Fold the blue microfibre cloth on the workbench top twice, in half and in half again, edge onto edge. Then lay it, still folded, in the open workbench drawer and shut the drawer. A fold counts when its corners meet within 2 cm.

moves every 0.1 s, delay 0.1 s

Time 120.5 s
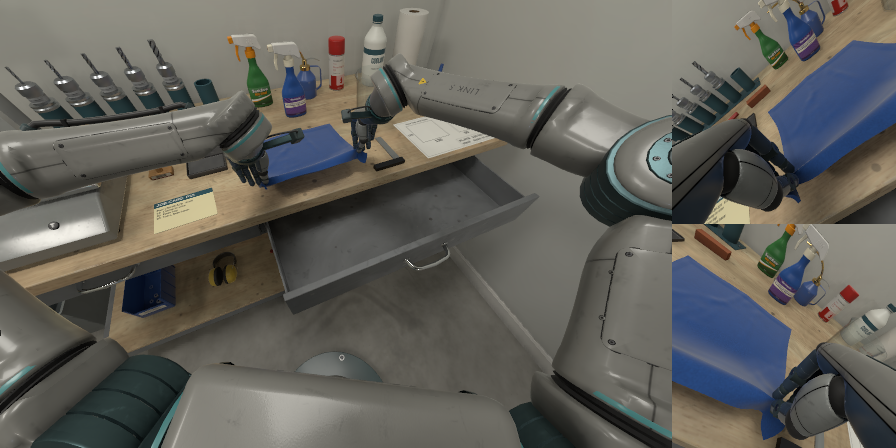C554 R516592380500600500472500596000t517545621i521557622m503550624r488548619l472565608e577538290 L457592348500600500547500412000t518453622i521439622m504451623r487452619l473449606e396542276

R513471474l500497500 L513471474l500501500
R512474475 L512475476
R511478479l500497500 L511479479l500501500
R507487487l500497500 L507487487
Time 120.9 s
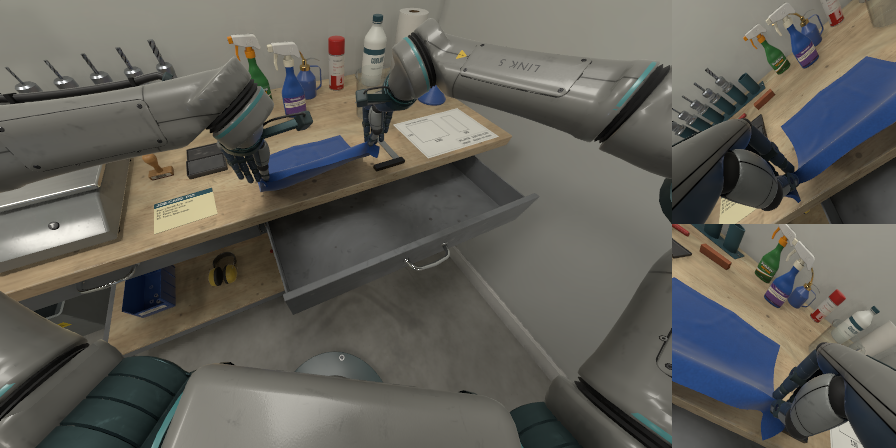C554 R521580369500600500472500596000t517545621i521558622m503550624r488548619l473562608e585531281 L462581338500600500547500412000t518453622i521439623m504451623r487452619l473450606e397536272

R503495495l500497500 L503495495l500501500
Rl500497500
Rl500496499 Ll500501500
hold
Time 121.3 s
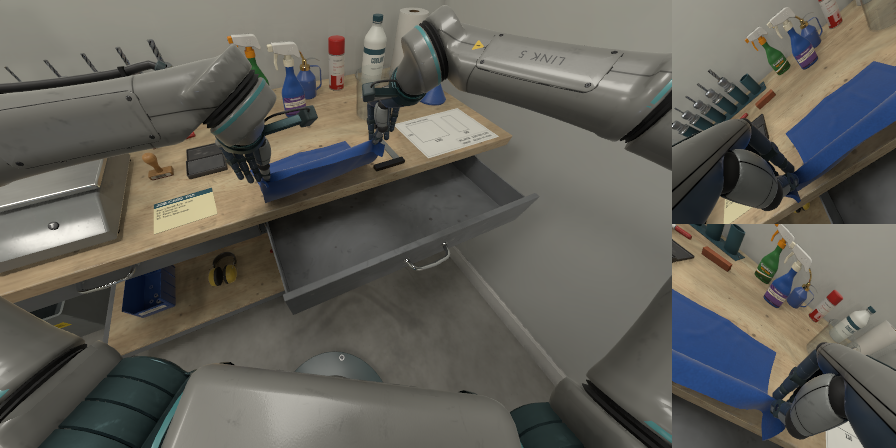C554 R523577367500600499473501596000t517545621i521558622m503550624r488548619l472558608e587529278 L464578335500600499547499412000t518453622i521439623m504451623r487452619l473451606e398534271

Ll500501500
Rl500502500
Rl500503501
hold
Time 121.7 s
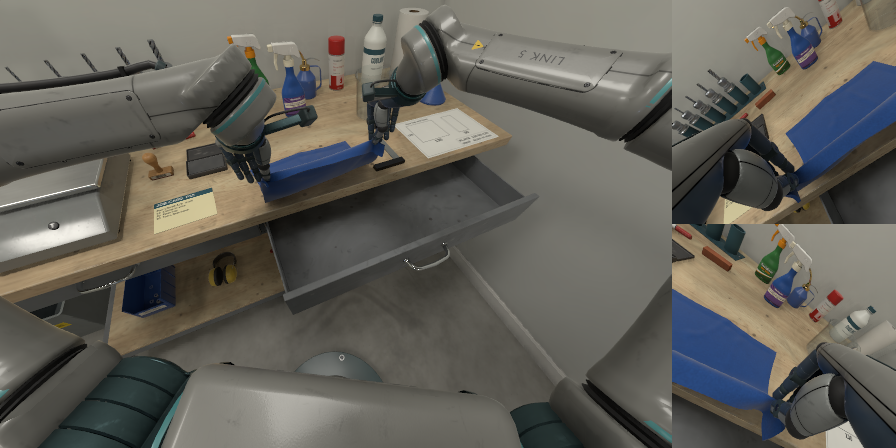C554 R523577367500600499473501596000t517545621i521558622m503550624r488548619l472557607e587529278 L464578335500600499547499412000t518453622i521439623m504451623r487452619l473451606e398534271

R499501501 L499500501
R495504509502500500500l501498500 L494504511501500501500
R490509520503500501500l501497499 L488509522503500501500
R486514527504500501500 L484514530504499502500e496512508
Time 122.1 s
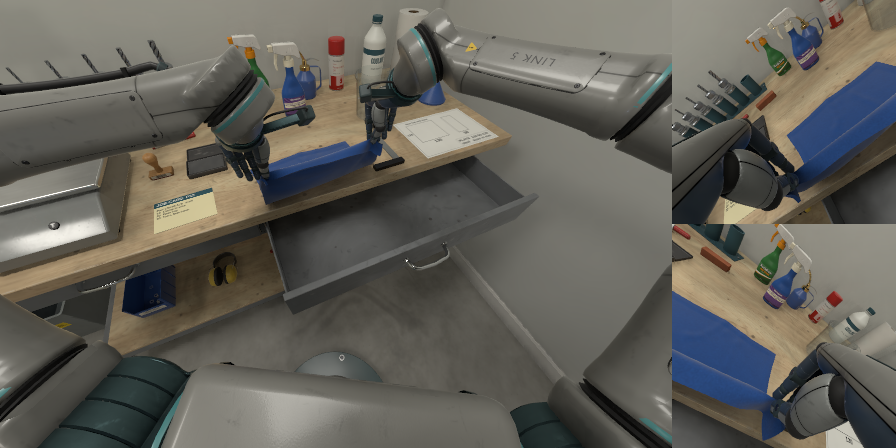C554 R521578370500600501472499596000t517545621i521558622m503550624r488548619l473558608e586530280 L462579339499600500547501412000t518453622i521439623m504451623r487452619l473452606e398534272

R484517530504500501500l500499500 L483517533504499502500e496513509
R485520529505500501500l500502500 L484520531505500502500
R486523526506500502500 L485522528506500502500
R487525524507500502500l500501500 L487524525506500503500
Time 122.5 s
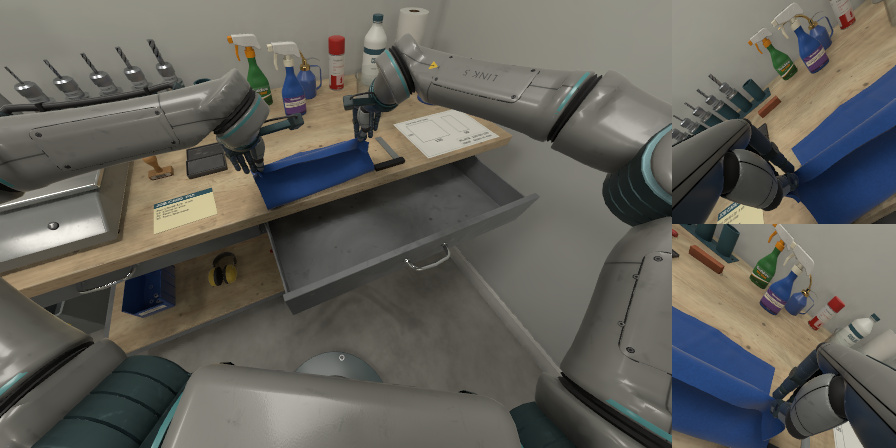C554 R515586382499600507472493596000t517545621i521558622m503550624r488548619l473557607e579534287 L455587352496600506548507412000t518453622i521439623m503451623r487452619l473452606e397539274

R488525523506500502500l500502500 L488526523505500503500
R490523519505500502500 L490523519504500502500
R492519515504500501500 L492519515504500501500
R495510509l500502500 L495510508
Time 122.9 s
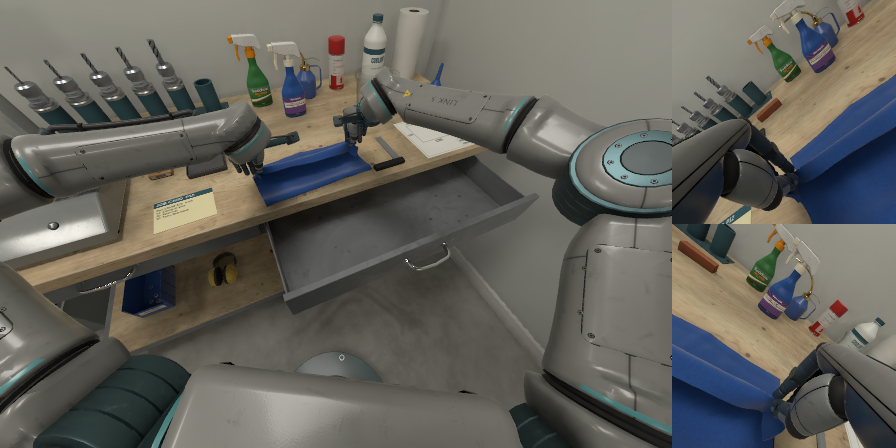C554 R510596391496599514473485595000t517545621i521558622m503550624r488548619l473559607e573541293 L450597361492599512547515413000t518453622i521439623m503451623r487452619l473452606e396543277

R498503503 L498504502
L500500500
R501500499501500500500l500502500
hold
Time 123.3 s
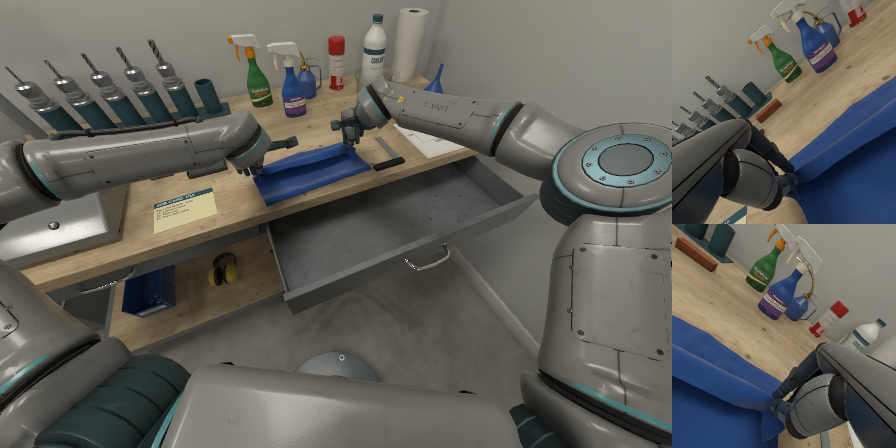C554 R509598393496599515473484595000t517545621i521558622m503550624r488548619l473560607e571543295 L449599363492599514547516413000t518453622i521438623m503451623r487452619l473452606e396545278

R500500500
R500500501l500501500
R500501505 L500501505
R500503509 L500503510
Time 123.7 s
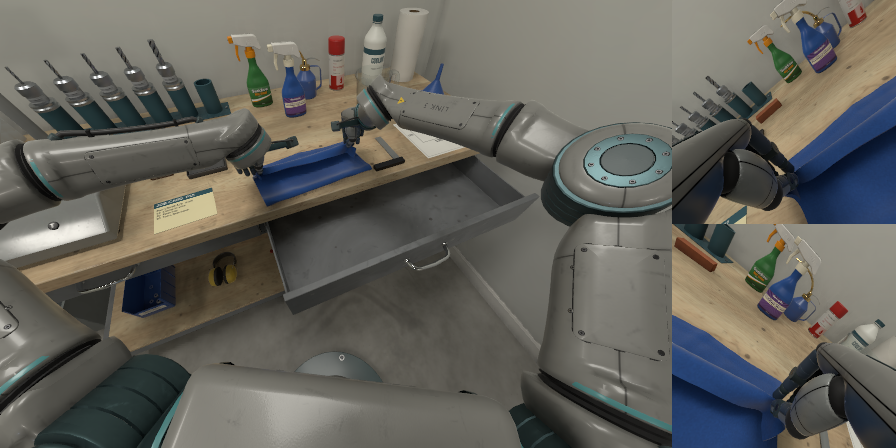C554 R509598393496599516473483595000t517545621i521558622m503550624r488548619l473562607e572543295 L449599363492599514547516413000t519453622i521438623m503451623r487452619l473452606e396545278

R500507511 L500506511
R500510510m503484491 L500509509
R500511506t504529481i499485494m502493495r499506501l500504501 L499511506t502472481i500519494m501506496r499494501l498494501
R499510502t500501497i500504501m501512500r499516502l500511501 L499511502t498501496i500500499m500487500r499483502l497484503
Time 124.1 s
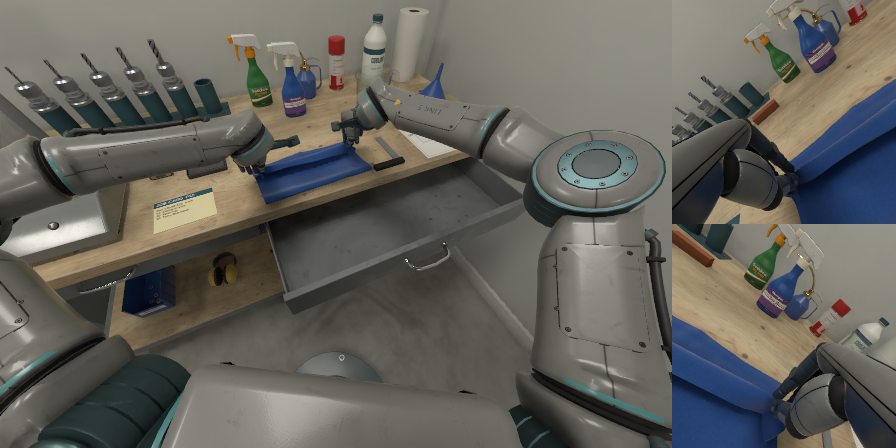C554 R509602397496599516472484595000t517545621i521558622m503550624r487549619l473563607e569547297 L449603367492599514547516413000t519453622i521438623m503451623r487451619l473451606e398545281

R499510501t498477501i500519502m500524500r498528501l500512500 L499509501t496525500i500486500m500475500r500472501l499472501
R499508501t498471501i500519501m500523500r500521500l500511499 L499508501t495531500i499484500m501475500r501476499
R499505502501500501500t498470502i500517500m500515499l500505499 L499506502501500501500t496531502i499484500m501483499r501484499
R499503503502500501500t499486500i500506499m500508499r501507499l500505499 L499503503502500501500t499514500i500494500m501491499r501494499l501493499
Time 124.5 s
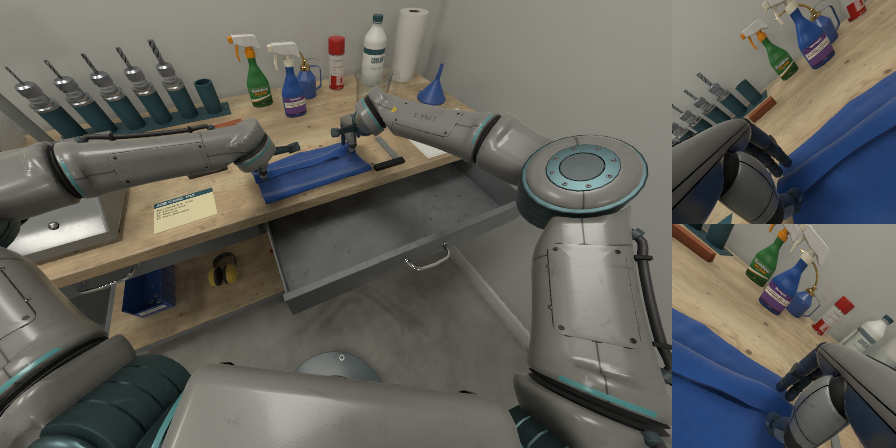C554 R508605398496599516472483595034t515525622i521575624m504572624r486573621l472576607e569548298 L448606368492599514547516413034t515475622i521425623m504428623r487425620l471425608e398546282

R498501505504500501500t500496500i500501499m500504499 L498501504504500502500t500503500m500496500
R496500506506500502500t500501500l500502500e497497500 L497500506506500503500
R495500509509500502500l500501500e496497500 L495499509508500504500
R494499511512500503500 L494499512510500505500
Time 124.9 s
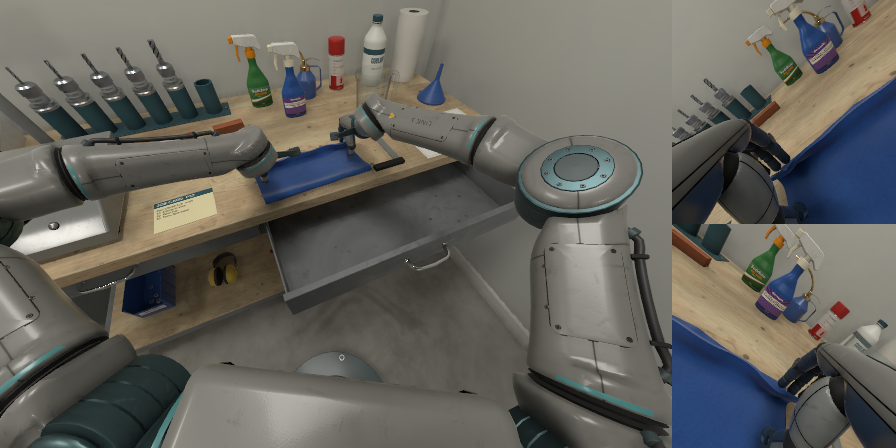C554 R507606401493597525473474593046t515517622i521578623m504578623r487578620l472579607e568548298 L447606371488597523546526415045t515483622i521422623m504422623r488422620l472421607e398547283

R493498512512500503500 L494498513511500506500
R492495512509500503500 L494495513509500505500
R494487511 L494487510
R498477507499500500500 L496478506499500499500e498498496
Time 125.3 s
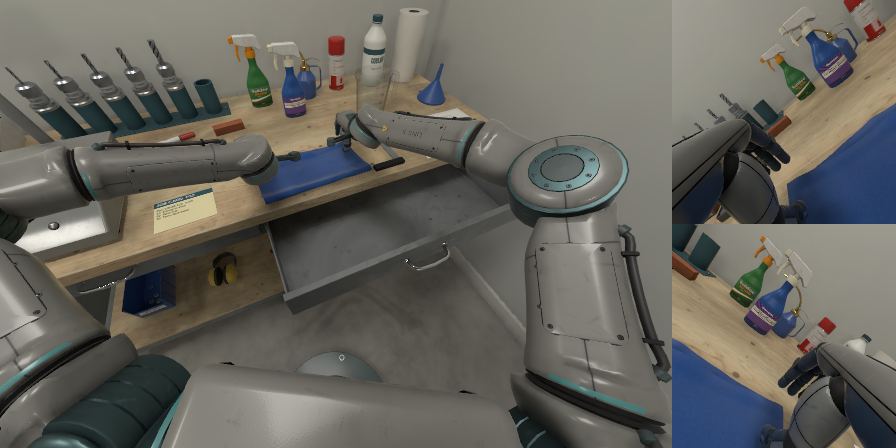C554 R504604406490592537474462589045t515517622i521578623m504578623r487578620l472580607e566549299 L444604376481592534544539419045t515483622i521422623m504422623r488422620l472420607e399546284

R505471492492500497500 L499473500493500496500e498496495
R513470476486500496500t500501500r501499500 L502473494489500494500e499493494
R521474467483501496500i500499500m500499500 L505474491488500494500e501492495
R527480465484502496500t500503500i500497500m500497500r500497500l500497500 L506475491488500494500
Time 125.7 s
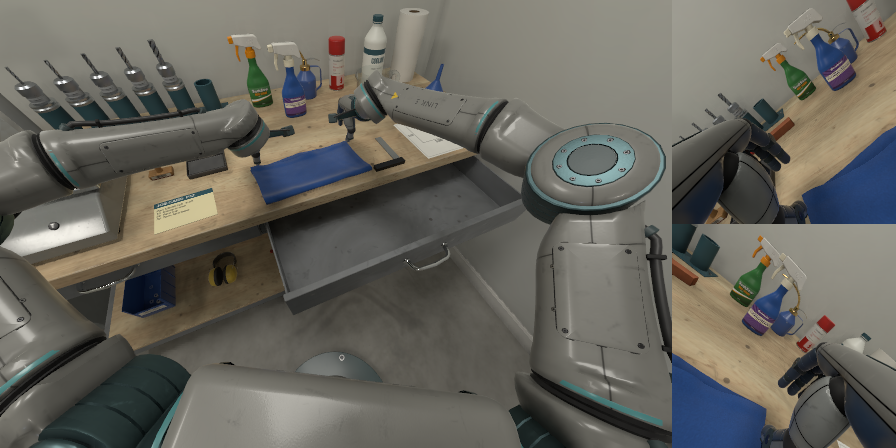C554 R509591399494598521474478594045t515518622i521578623m504578623r488578620l472580607e569542295 L444592374488597521546524415045t515483622i521422623m504422623r488422620l472420607e399543281

R533489465489504497500t501509499i500495500m500498500 L505477492488500494500
R538497465494506499500t500503500i500497500m500497500r500496500 L504480493490500495500
R542502465497507500500t501511498i500494500m500497500l500498501 L503487495494500497500
R543503466498508500500t499501500i500498500r500496500l500496501
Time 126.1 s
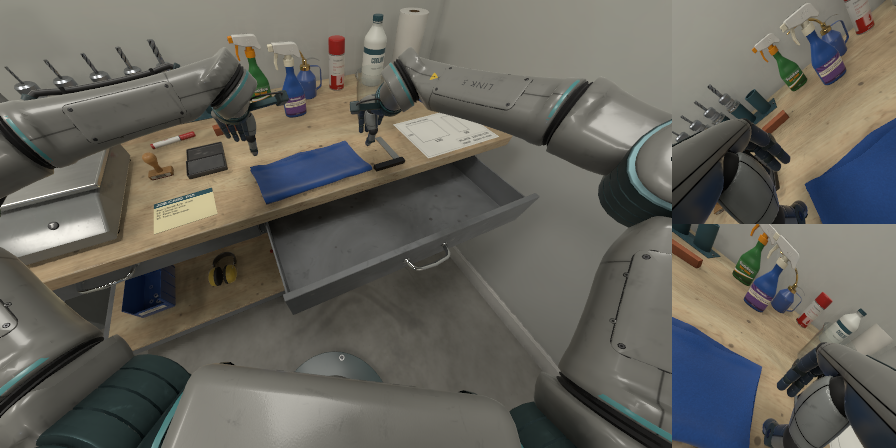C554 R522588385497599512480488597036t516523622i521574623m504575623r487574620l472577607e579535288 L446584371496600508547509412045t515483622i521422623m504422623r488422620l472420607e400540280

R542505467497508500500t500506499i500497500 L500500500
R542506466497508499500t501516495i500490498m500494499r500496500l500496500
R542505466497508499500t500499500i500499500m501500500
R543504467497507500500t501510497i500493499m500496499r500496500l500496500
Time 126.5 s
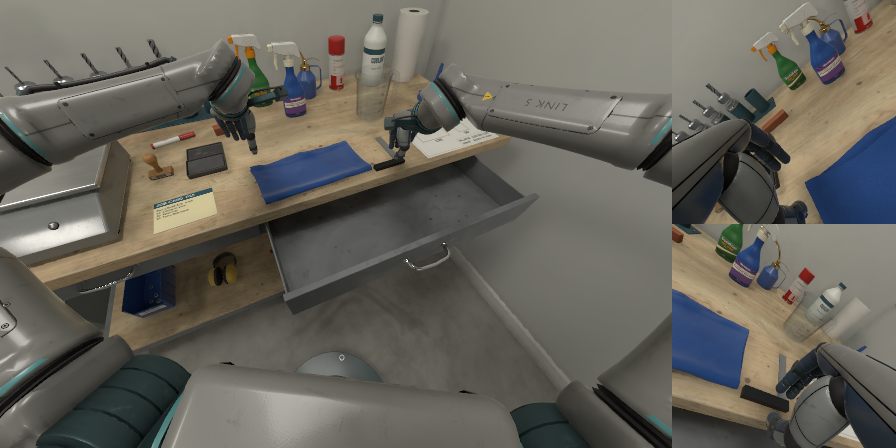C554 R540590371499600509491491599019t516534619i521566622m504570622r487570620l472572608e594531275 L447584371496600507547508412045t515483622i521422623m504422623r488422620l472420607e400540280

R543505467497507500500t499493503i500502501m500498501
R542506467497508499500t500505500i500498500m500498500r500497500l500497500e525504464
R542505467497508499500t499495503i500501501m500499501r500497500l500497500e524507463
R542504467497508499500t500500501r500496500l500496500
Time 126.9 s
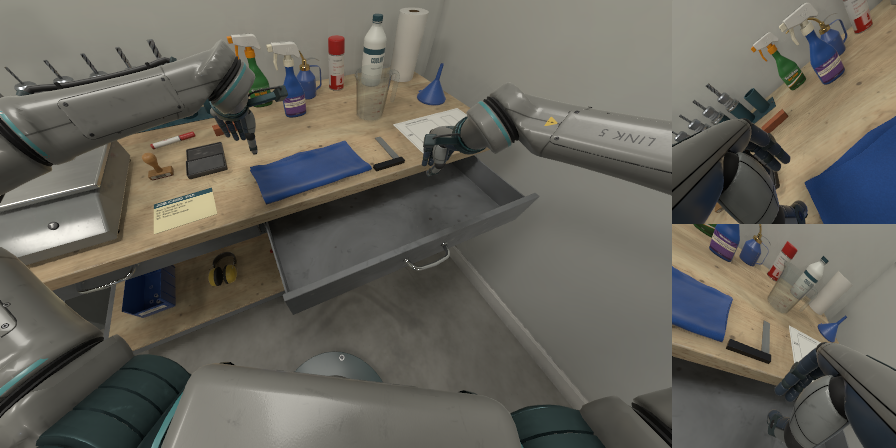C554 R561592356500600506503494600018t516534620i521566623m504568623r488566620l472568608e609534256 L446584371496600507547508412045t515483622i521422623m504422623r488422620l472420607e400540280

R543505466498508500500t501512496i500492499m500495499e529528463
R543505466498508500500t500502500i500495499m500495500r500496500l501496500e532544465
R542505466497508500500m500495500e530556467
R542505467497507499500t499497503i500498500m500497501r500496500l500496500e523564471
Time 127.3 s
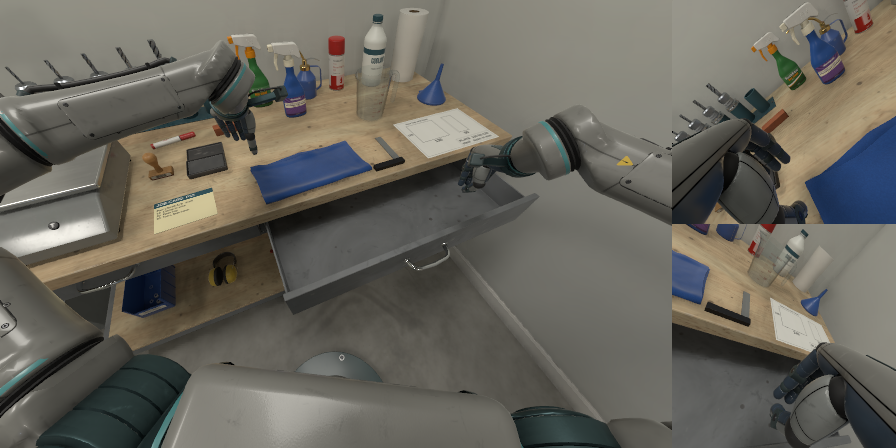C554 R577593343500600504513496599008t516539620i521560622m504564622r487562620l472564608e619545244 L446584371496600507547508412045t515483622i521422623m504422623r488422620l472420607e400540280

R539505469497507499500i500499500m500496500l500498500e516566475
R537505471497507499500t500502501m500495500r500497500l500497500
R533505474497507499500i500499500
R527503479498505499500t501507497i500497499m500498499e499530483
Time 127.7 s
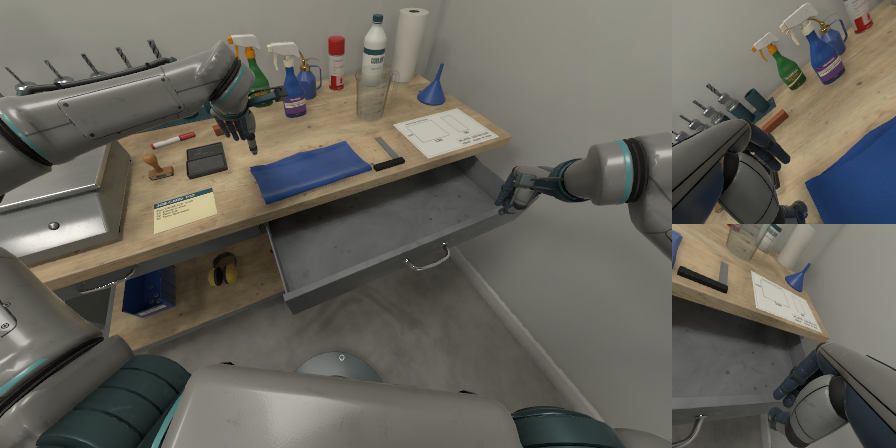C554 R593595330500600501523499597008t515537622i521560622m504559623r487559620l472561608e627572233 L446584371496600507547508412045t515483622i521422623m504422623r488422620l472420607e400540280

R516502487499503499500t500501500i500498500m500499500e499514487
hold
R501500500t499497501
hold
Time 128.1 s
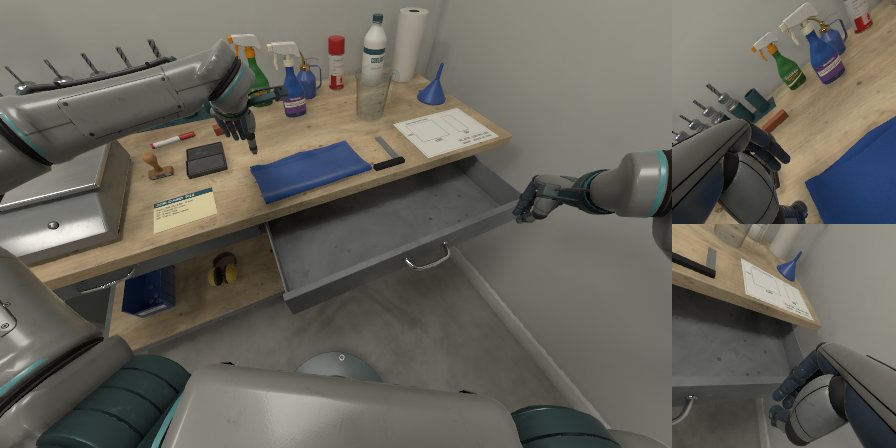C554 R599595326501600500526500596004t515539622i521558622m504558623r488558620l473560608e626581228 L447584371496600507547508412045t515483622i521422623m504422623r488422620l472420607e400540280

hold
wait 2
L500500503501501500500
L501499507502501500500
L502498511504502500500e503497502
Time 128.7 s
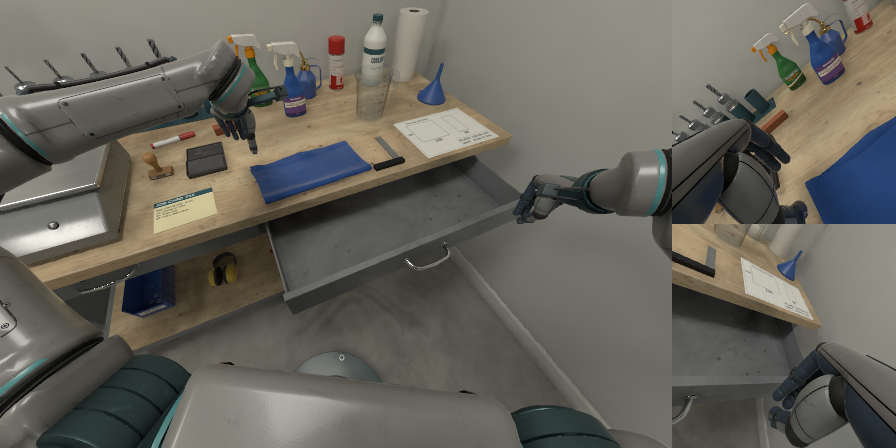C554 R599596326501600500527500596005t515538622i521558622m504558623r488558620l473560608e626580228 L447584372496600508547509412045t515483622i521422623m504422623r488422620l472420607e400540281

L503496515506504501500e503496501
L504495519509505501500e504496502
L506494523510506501500e506496503
L508492526511508501500e507495503
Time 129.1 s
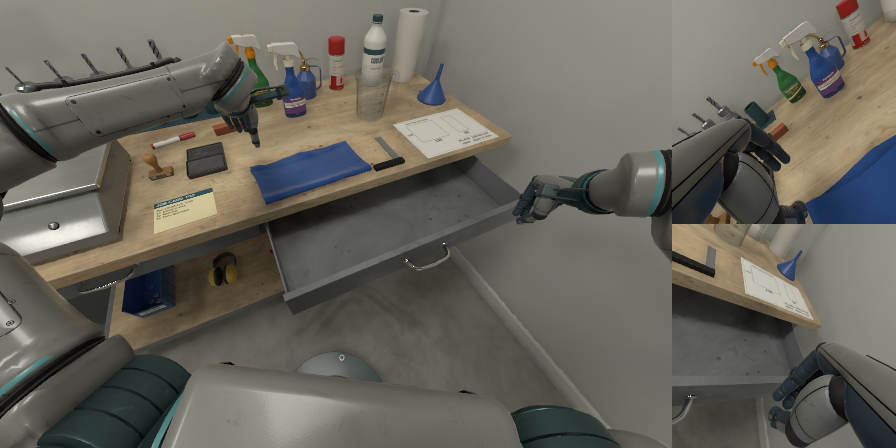C554 R599596326501600500527500596005t515538622i521558622m504558623r488558620l473560608e626580228 L448583378495599516542517411045t515483622i521422623m504422623r488422620l472420607e402539281

R500500500 L510490528513509501500e507495503
L512489529514511501500e508494504
L515488528514513502500e509494504
L518487527514515502500e510494504
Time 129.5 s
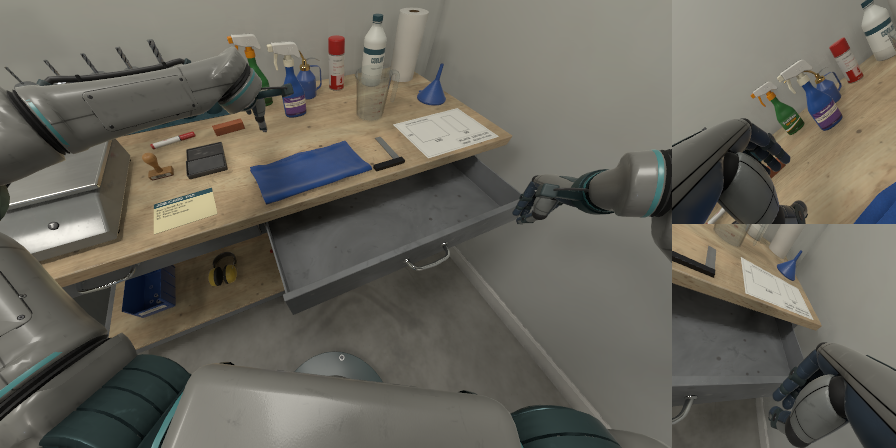C554 R599596326501600500527500596005t515538622i521558622m504558623r488558620l473560608e626581228 L452578392497593536527536411045t515483622i521422623m504422623r488422620l472420607e406536284

L521487525514516501500e510494504
L523488523513518501500e511493504
L524489519512520501500e512493504
L526491514510521502500e512493503
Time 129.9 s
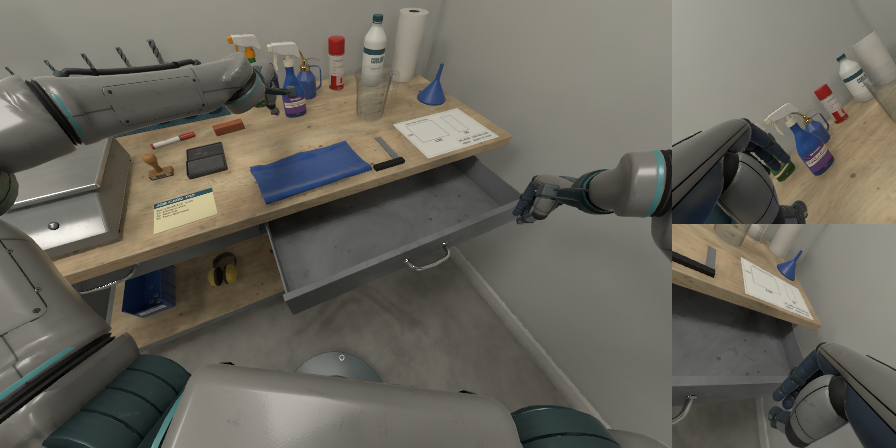C554 R599596326501600500527500596005t515538622i521558622m504558623r488558620l473560608e626580228 L460573403504586551507551414045t515483622i521422623m504422623r488422620l472420607e410533285

L528495509508522502500e513494505
L529500506506523502500e514495506
L530506505502524502500e516499510
L533511504500524503500e520503515
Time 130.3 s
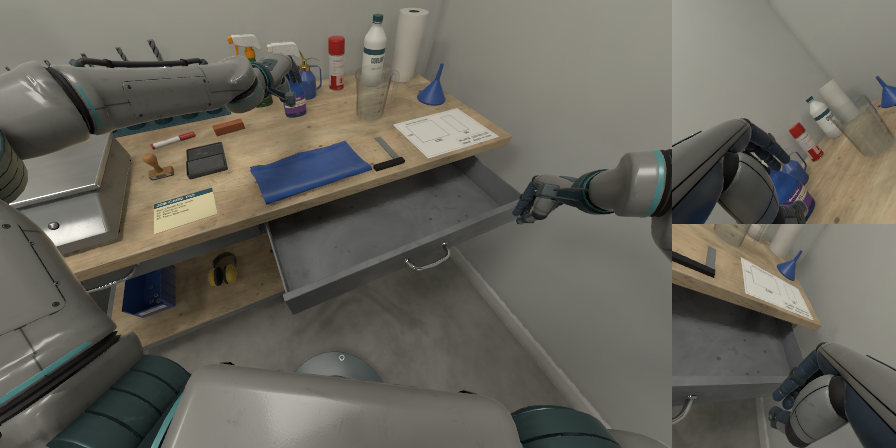C554 R599596326501600500527500596005t515538622i521558622m504558623r488558620l473560608e626580228 L473570408519580557478560423045t515483622i521422623m504422623r488422620l472420607e417530287

L536515502498523505500e524504517
L535519497495523507500e526506517
L532522492492521509500e526507516
L532521491491520511500e529508516
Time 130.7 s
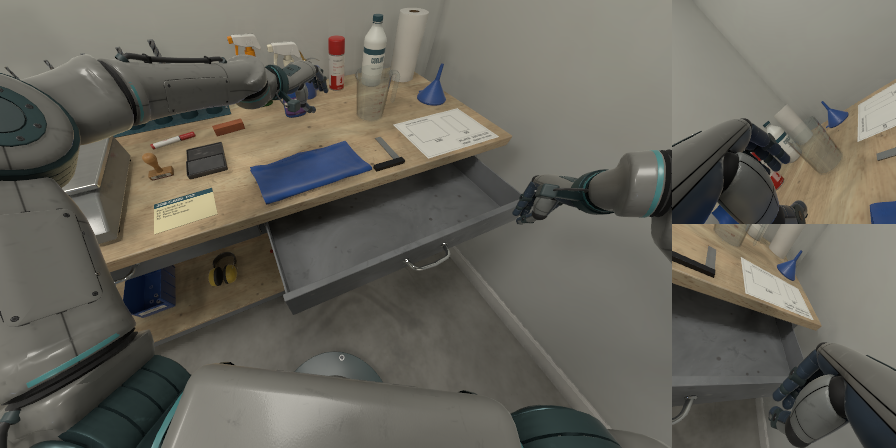C554 R599596326501600500527500596005t515538622i521558622m504558623r488558620l473560608e626580228 L488577408531584545448554434045t515483622i521422623m504422623r488422620l472420607e427531294

L533520490491518513500e533508516
L530520489491515514500e532509513
L525520487491513515500e531510511
L518518487491511514500e528511509
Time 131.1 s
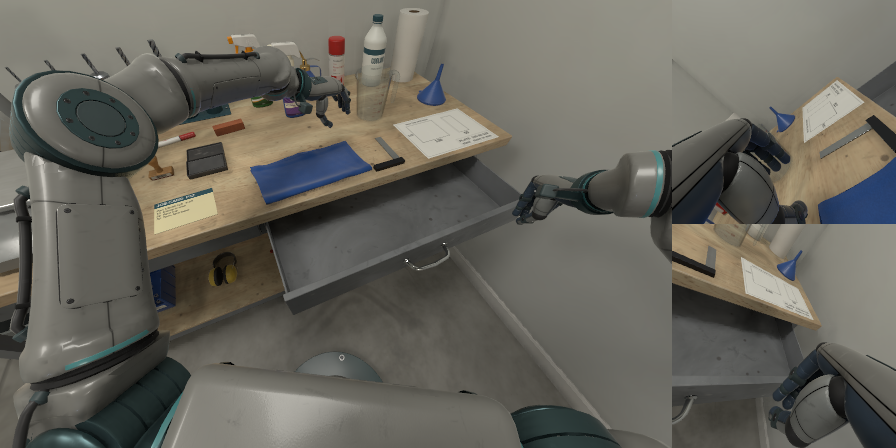C554 R599596326501600500527500596005t515538622i521558622m504558623r488558620l473560608e626581228 L501586403523594525424534445045t515483622i521422623m504422623r488422620l472420607e440535301

L513516488492508514500e525510507
L510514490493505513500e521509505
L508511492495504511500
L505509494496503508500
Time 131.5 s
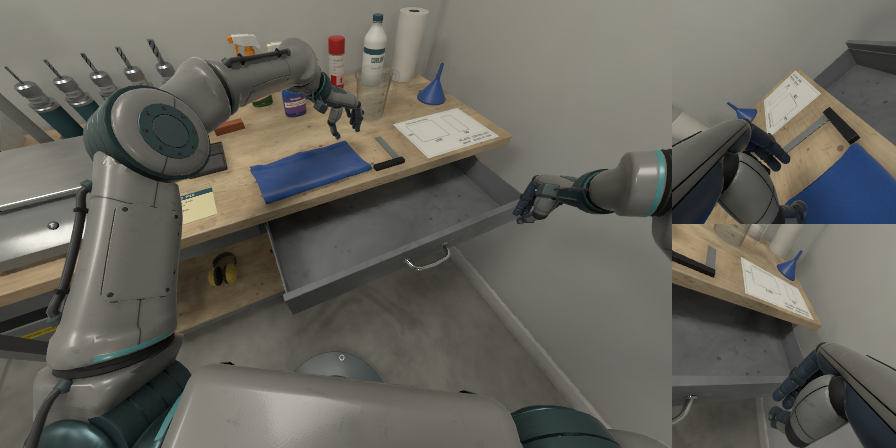C554 R599596326501600500527500596005t515538622i521558622m504558623r488558620l473560608e626580228 L507593397506599511413510452045t515483622i521422623m504422623r488422620l472420607e451539304

L503505495497502506500
L502503497498501504500
hold
hold
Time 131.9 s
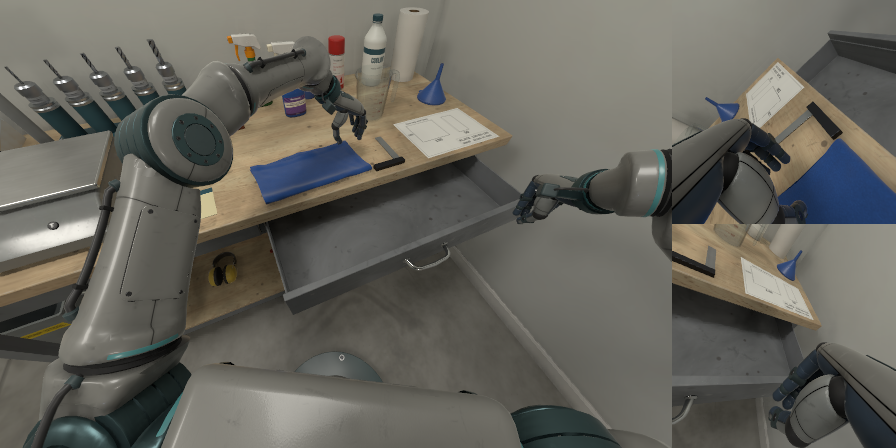C554 R599596326501600500527500596005t515538622i521558622m504558623r488558620l473560608e626580228 L509596395496600506411499455045t515483622i521422623m504422623r488422620l472420607e456541305

hold
L499505500
L498517500498500499500
L496527500497500498500
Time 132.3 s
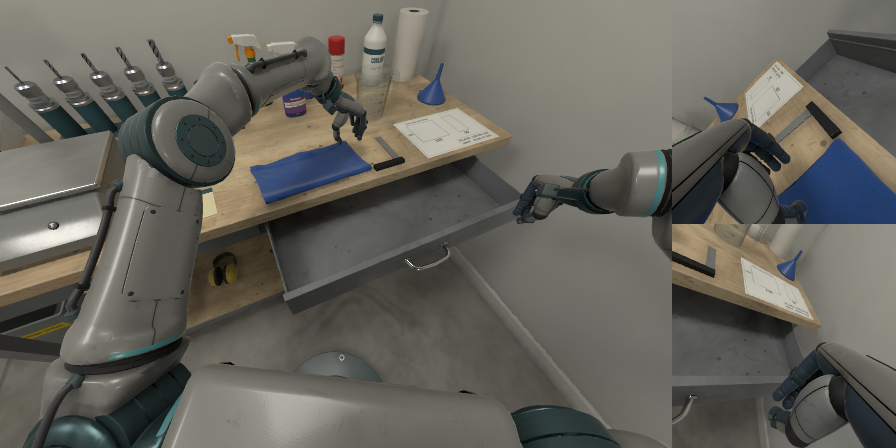C554 R599596326501600500527500596005t515538622i521558622m504558623r488558620l473560608e626580228 L509597395496600506411499455045t515483622i521422623m504422623r488422620l472420607e456541305

L496529500497500497500
L497525500497500498500
L498520499498500498500
L499514499
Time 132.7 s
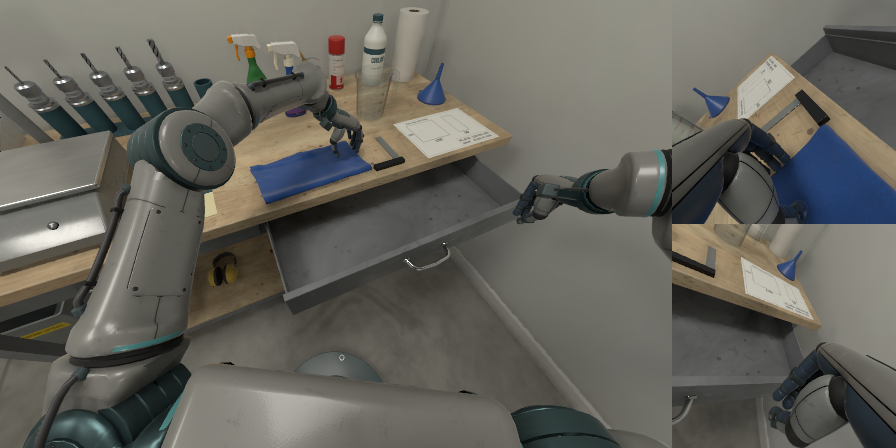C554 R599596326501600500527500596005t515538622i521558622m504558623r488558620l473560608e626580228 L507608395499600501411500455045t515483622i521422623m504422623r488422620l472420607e454546307

L499509500
L499507500499500501500t500495501i500505500m500505500r500506500l500505501
hold
L500506500l500505501
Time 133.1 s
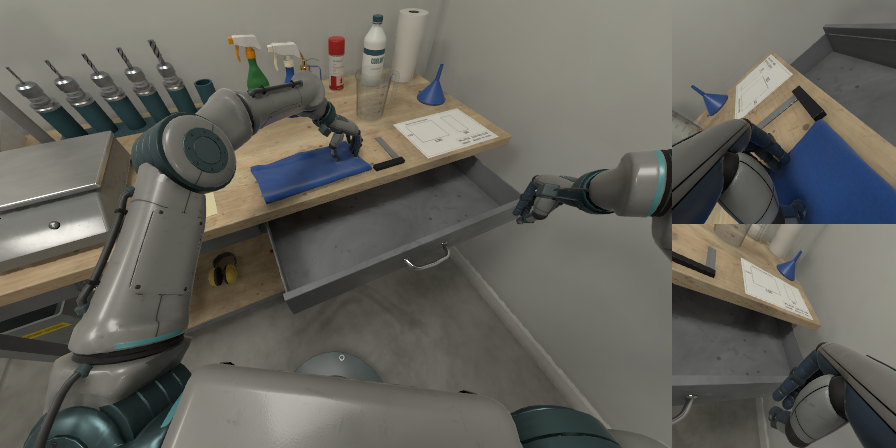C554 R599596326501600500527500596005t515538622i521558622m504558623r488558620l473560608e626580228 L507611395500600501411501455043t515481622i521424623m504424623r488424620l472423607e453548308

L499505500t500495500i500504500m500505500r500506500l500506500
Lt500495499i500504500m500505500r500506500
L500505500t501494499m500505500r500506500l500504500
L500504500i500504500m500505500r500507499l500506500
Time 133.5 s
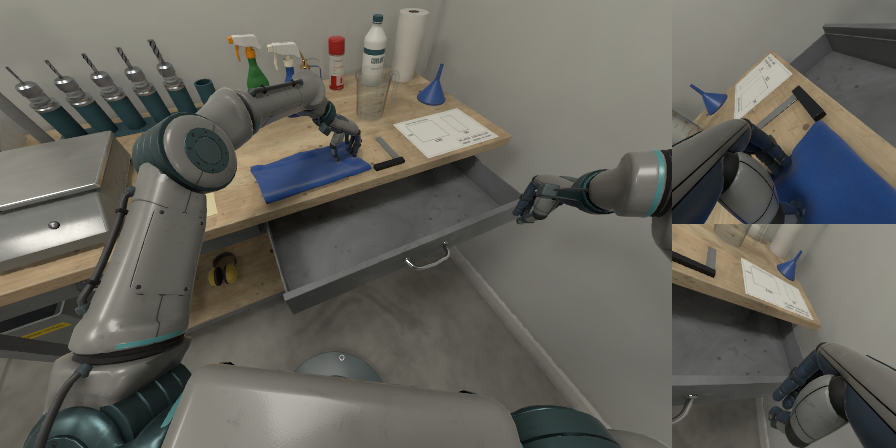C554 R599596326501600500527500596005t515538622i521558622m504558623r488558620l473560608e626580228 L507611395500600500411500455036t514480622i521428623m504428623r488430620l472429608e453548308

Lt501495500i500504500m500505500r499507499l500506500
Li500504500m500505500r499506500l500506500
Lt500495500i500504500m500505500r500505500l500505500
Lt500495500i500504500m500505500r500505500l500504500
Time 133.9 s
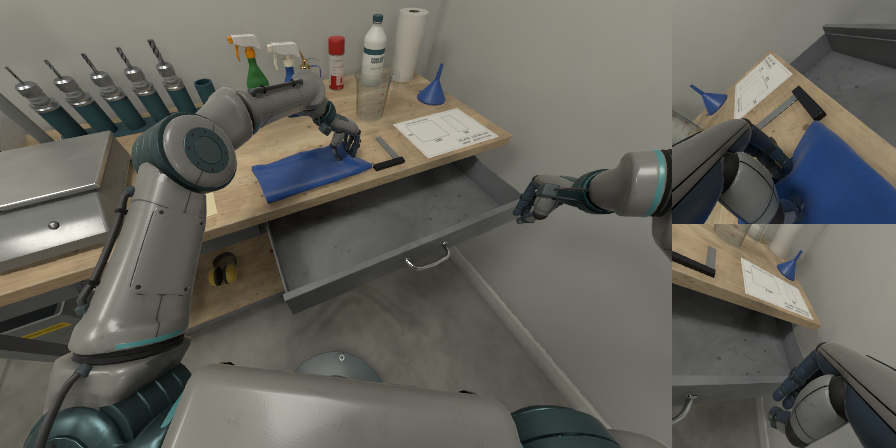C554 R599596326501600500527500596005t515538622i521558622m504558623r488558620l473560608e626580228 L507610395500600500411500455028t515476622i521432623m504434623r487438619l472435608e453547308

Lt500494500i500504500m500505500r500506500l500505500
Lt500494500i500505500m500505500r500505500l500505500
Lt500494500i500505499m500505500r500505500l500505500
Lt500493500i500505499m500505500r500506500l500505499
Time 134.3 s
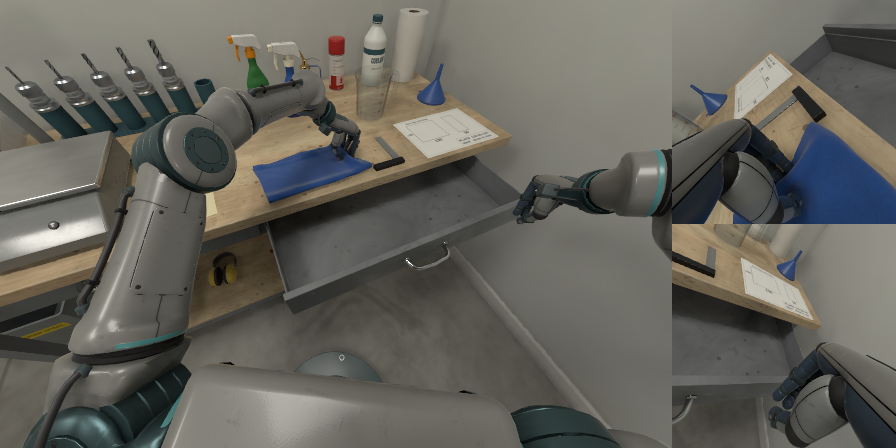C554 R599596326501600500527500596005t515538622i521558622m504558623r488558620l473560608e626580228 L507610395500600500411500455019t515472622i521437623m504439623r487444620l472441608e453547308

Lt500493500m500505500r500506500l500505499
Lt501492499i500501500m500505500r500506500l500505499
Lt501497499m500506500l500501500
L500504501m500506500l500503499
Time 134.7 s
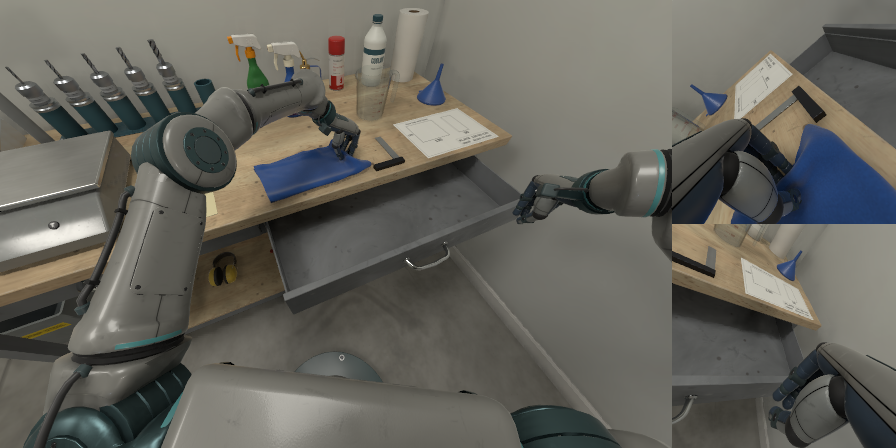C554 R599596326501600500527500596005t515538622i521558622m504558623r488558620l473560608e626580228 L507610395500600500411500455011t514468623i521441622m504444623r487450620l472447607e453547308

Li500504499m500507499
Lm500502499
Li500504499
hold
L499504500
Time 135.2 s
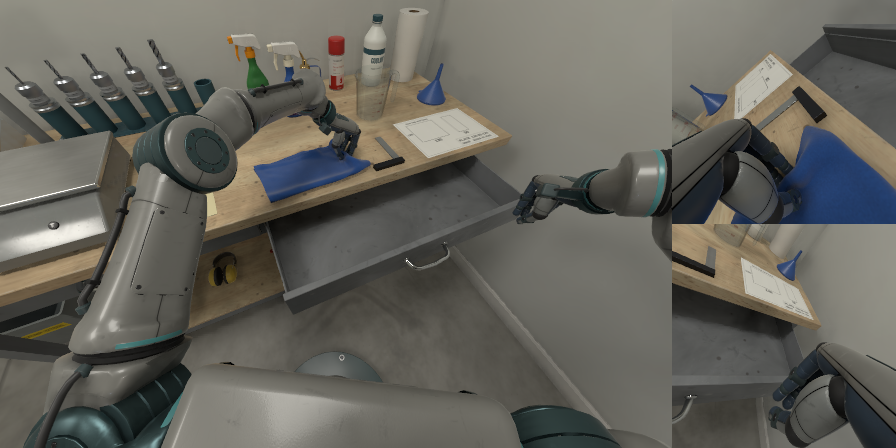C554 R599596326501600500527500596005t515538622i521558622m504558623r488558620l473560608e626580228 L507610395500600500411500455009t514469623i521443622m504447624r487453620l472450606e453548308

Li500503499
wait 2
Li500497500
Li500497501
Li500497501
Lt501491498i500496501m500503499r500495500l500495501
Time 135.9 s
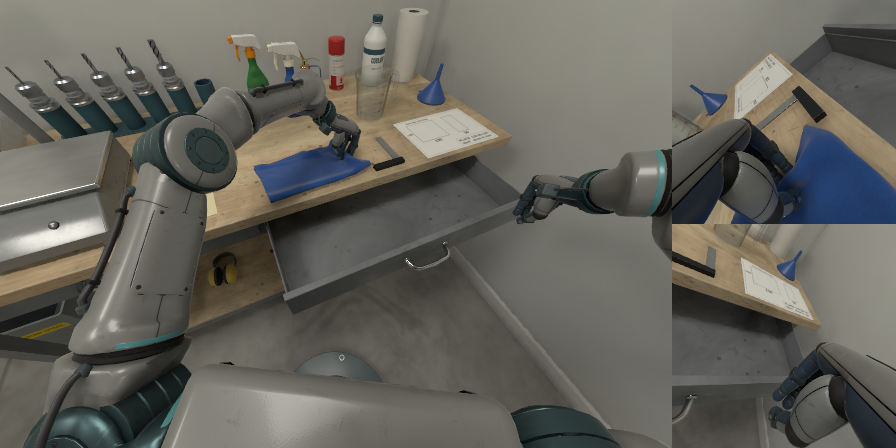C554 R599596326501600500527500596005t515538622i521558622m504558623r488558620l473560608e626580228 L507610395500600500411500455010t514469623i521441622m504447624r487453620l472450606e453548308

Lt502484495i500501500m501505498
Lt503477492i499506499m501508497r500497500l501497501
Lt503478492i499507498
Lt503478492i500507498m500510496r500501500l500502500
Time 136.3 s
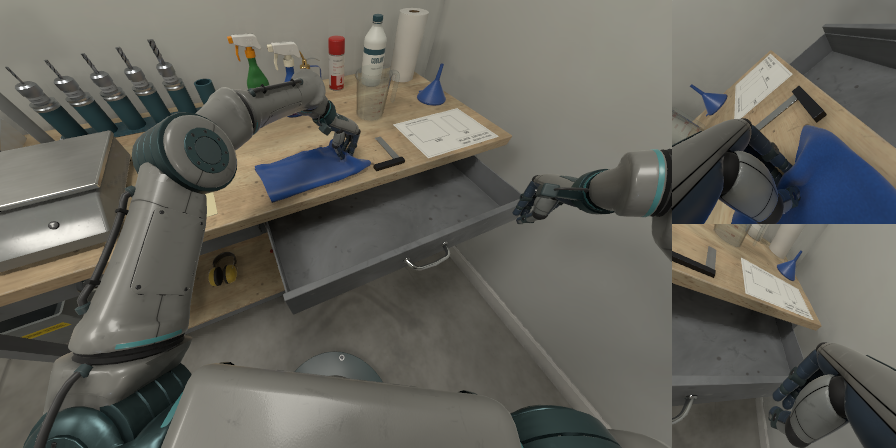C554 R599596326501600500527500596005t515538622i521558622m504558623r488558620l473560608e626580228 L507610395500600500411500455006t515465622i521442622m504446624r487449620l472446607e453548308

hold
hold
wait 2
L493488497
L487472494
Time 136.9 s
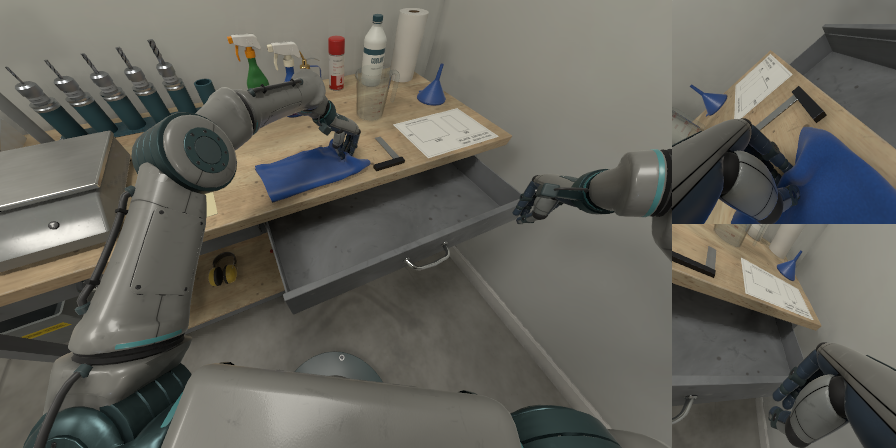C554 R599596326501600500527500596005t515538622i521558622m504558623r488558620l473560608e626580228 L507610395500600500411500455005t515465622i521442622m502447624r487449620l472448607e453547308

L480462491
L476462488
L470467485
L466475483
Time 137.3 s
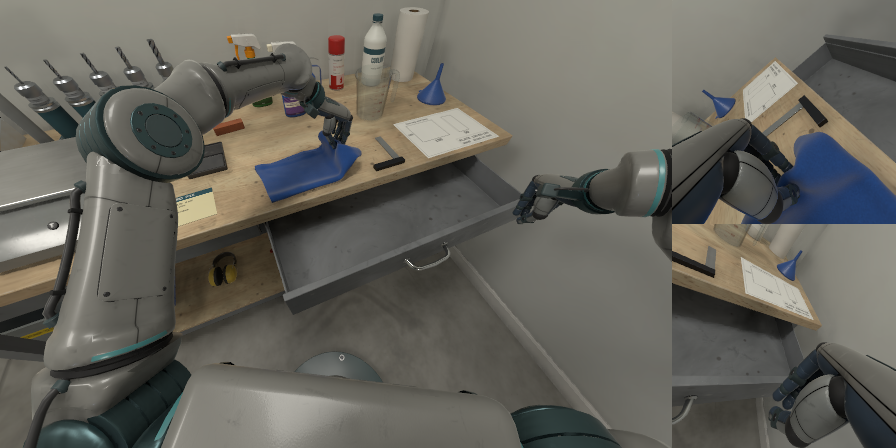C554 R599596326501600500527500596005t515538622i521558622m504558623r488558620l473560608e626580228 L499596391500600500411500455005t515464622i521442622m502446625r487449620l472448607e447537303

L462487482
L460498480
L461509481
L465515483
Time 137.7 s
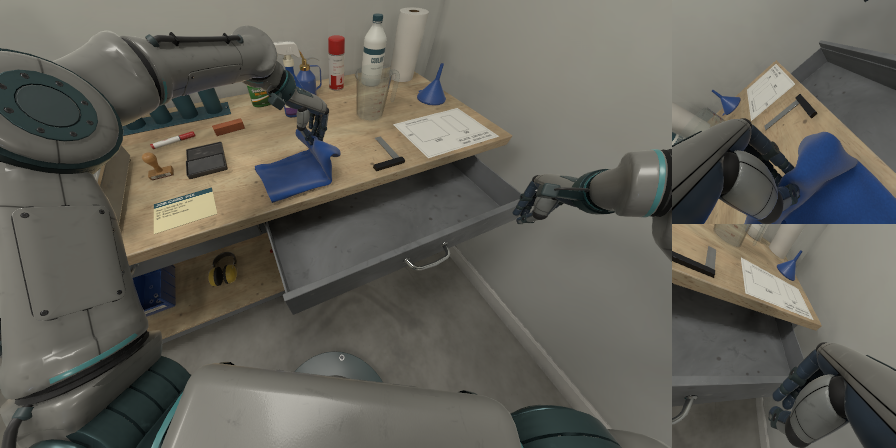C554 R599596326501600500527500596005t515538622i521558622m504558623r488558620l473560608e626580228 L483590383500600500411500455005t515464622i521442622m502446625r487449620l472448607e433528294

L471519486
L478518489
L488511494
hold
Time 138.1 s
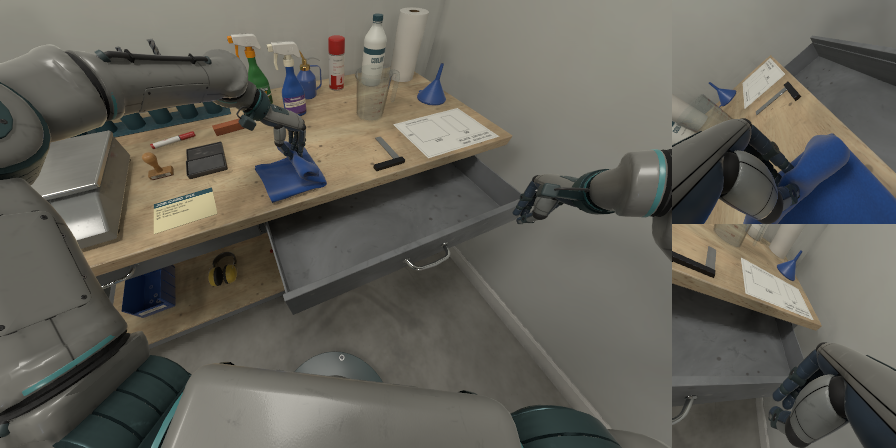C554 R599596326501600500527500596005t515538622i521558622m504558623r488558620l473560608e626580228 L471597376500600500411500455005t515464622i521442622m502446625r487449620l472448607e423528289

L500500500
hold
hold
hold
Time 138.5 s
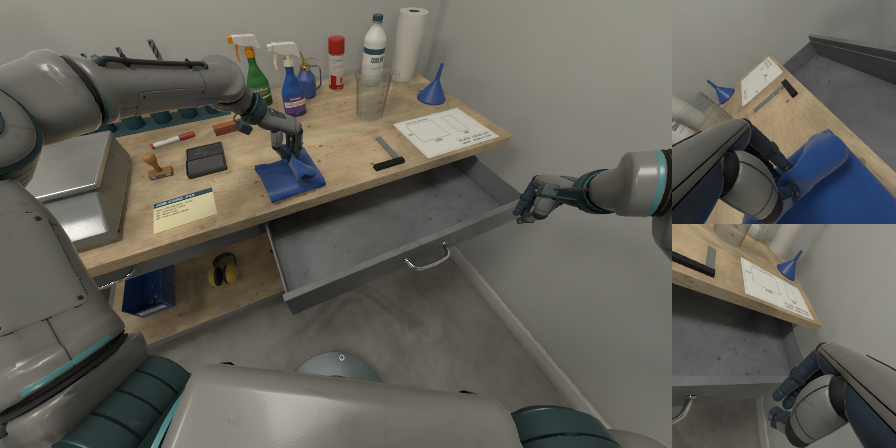C554 R599596326501600500527500596005t515538622i521558622m504558623r488558620l473560608e626580228 L469598376500600500411500455005t515464622i521442622m502446625r487449620l472448607e422528288

hold
hold
L492503495
L484507490
L482509489500500499500
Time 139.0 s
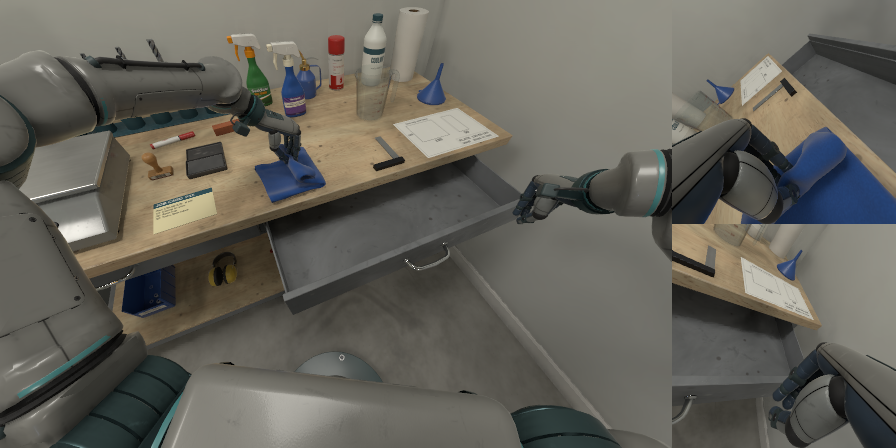C554 R599596326501600500527500596005t515538622i521558622m504558623r488558620l473560608e626580228 L467599374500600500411500455005t515464622i521442622m502446625r487449620l472448607e421528288

L485510491t502481492m502510496
L492508495t501491496i499498500m502500498r500492501l498492501
L497506499t500511500i500484502m501485500r500480502l498479501
L498506499t500525500i500476501m501473499r499468500l500470499
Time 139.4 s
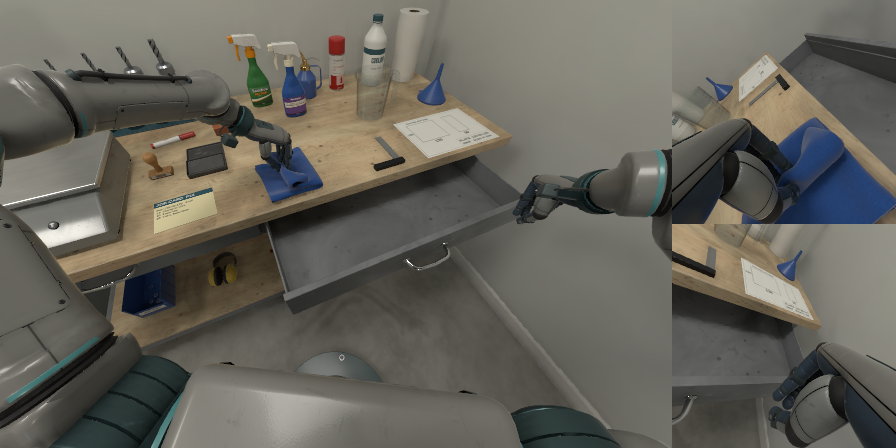C554 R599596326501600500527500596005t515538622i521558622m504558623r488558620l473560608e626580228 L462603371501600500411500455009t516464622i521437623m503442624r487442621l470440608e416529285

L498506499t499530501i500476500m501470499r501474499l501475498
L497505499t500520499i500486499m501482498r501485498
L497505499t500508499i500495499r501494499l501493498
L496504498t500501499r500497499
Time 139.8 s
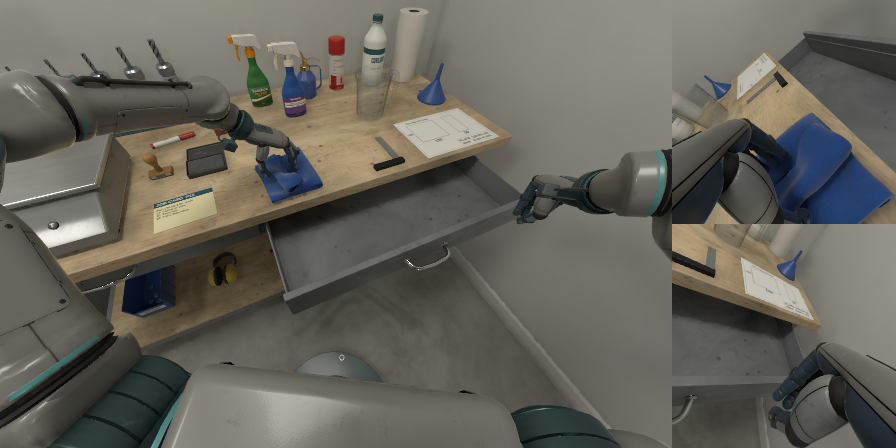C554 R599596326501600500527500596005t515538622i521558622m504558623r488558620l473560608e626580228 L461605371500600500411500455061t515490622i521415623m504415623r488417620l471416606e415529285

L494502497t500499500
L491501495
L489501494
L485500493
